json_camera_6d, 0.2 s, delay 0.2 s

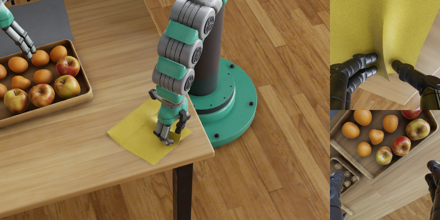R -422 -166 1450, 2 62 78, 96 21 -19, 126, tips 0 -75 146, 12 74 147, -12 74 147. L 23 68 1530, 1 63 78, 72 -54 43, 20, tips 0 19 144, 12 -19 146, -12 -19 146. Camera 1259, -2 -62 -78
{"right": {"position": [-0.422, -0.166, 1.450], "rotation": [0.277, -0.757, 0.592, 0.961, 0.207, -0.185], "gripper": 0.126, "thumb": [0.000, -0.075, 0.146], "index": [0.012, 0.074, 0.147], "middle": [-0.012, 0.074, 0.147]}, "left": {"position": [0.023, 0.068, 1.530], "rotation": [-0.695, -0.555, 0.458, 0.719, -0.544, 0.431], "gripper": 0.020, "thumb": [0.000, 0.019, 0.144], "index": [0.012, -0.019, 0.146], "middle": [-0.012, -0.019, 0.146]}}

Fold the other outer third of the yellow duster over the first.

{"right": {"position": [-0.422, -0.166, 1.450], "rotation": [0.277, -0.756, 0.592, 0.961, 0.207, -0.185], "gripper": 0.126, "thumb": [0.000, -0.075, 0.146], "index": [0.012, 0.074, 0.147], "middle": [-0.012, 0.074, 0.147]}, "left": {"position": [0.024, 0.054, 1.509], "rotation": [-0.543, -0.654, 0.527, 0.840, -0.435, 0.325], "gripper": 0.035, "thumb": [0.000, 0.027, 0.145], "index": [0.012, -0.026, 0.146], "middle": [-0.012, -0.026, 0.147]}}
